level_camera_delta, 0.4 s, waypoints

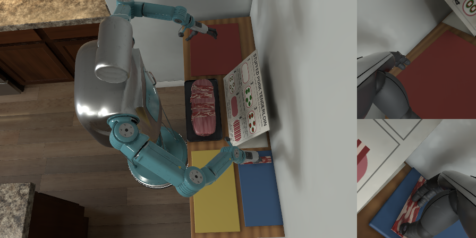R 212 1484 382, 0 100 1, 100 0 4, 46, tips 15 16 125, 21 77 125, 4 77 125. L 0 1384 1054, 0 100 0, -100 0 -4, 96, tips 15 33 110, 21 -125 110, 4 -127 111. Base. Camera 2367, -9 92 38, 100 9 0

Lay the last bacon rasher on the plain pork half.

R499505500500500500478t501515501i502492501m499492501 L500500500t500500500i501500500m500501500 B500500500
